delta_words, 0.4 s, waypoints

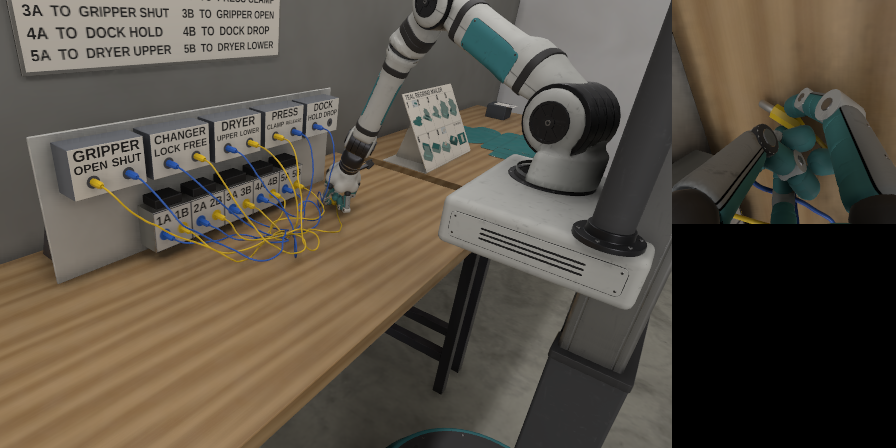R 42 576 1317, -21 87 45, -23 40 -89, 31, tips 0 29 98, 15 -6 146, 16 22 108, -10 12 146, 15 5 119. Base. Camera 593, 4 45 89, 100 -9 0

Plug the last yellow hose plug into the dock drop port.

R down 2 tipaway 0 close 17t500499502i488506495m500500500r510490496l501500498 B500500500
